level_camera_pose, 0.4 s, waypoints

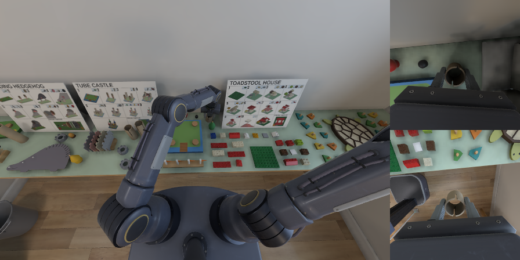R 709 473 157, 0 100 0, 100 0 2, 44. L 93 652 570, 2 98 17, 99 0 -16, 44. Base. Head 0 54. Camera 683, 0 82 58, 100 0 0
R677618289500600500600500502044 L523663393502598517599500484044 B500500500 E500500

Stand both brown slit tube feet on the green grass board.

R677618289500600500600500502042 L520646391502598517599500484042
